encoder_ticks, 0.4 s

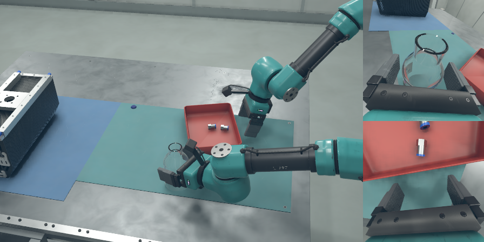R joints -6 52 86 -36 33 23, 778 -198 32, 27 4 -96, 16 -99 0, 94. L joints -4 79 28 73 23 81, 986 46 71, 82 -53 -21, -55 -84 0, 94. Camera 862 901 881, 9 -79 -61, -100 -9 -4
1980,2645,3022,1639,2420,2308,94,2002,2944,2371,2873,2306,2973,94

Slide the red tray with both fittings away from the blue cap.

1982,2677,2958,1662,2437,2273,94,2039,2808,2612,3112,2327,2698,94
